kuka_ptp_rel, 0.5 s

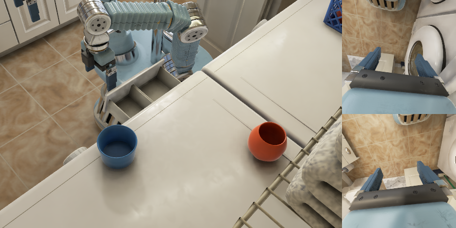R joints -51 9 -34 75 -14 103 14, 424 -202 845, 0 0 -100, 0 100 0, 94. L joints -21 8 2 75 -19 104 19, 425 203 844, 0 0 -100, 0 100 0, 94. Torso joints 191. Camera 839 819 1645, -47 -37 -80, -70 71 9

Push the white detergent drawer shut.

R: PTP_REL {A1 -0.04, A2 0.28, A3 -0.12, A4 -1.08, A5 0.12, A6 0.83, A7 -0.26}
L: PTP_REL {A1 -0.21, A2 0.40, A3 0.11, A4 -1.20, A5 -0.06, A6 0.87, A7 0.03}
SET_torso({t1 46.1})
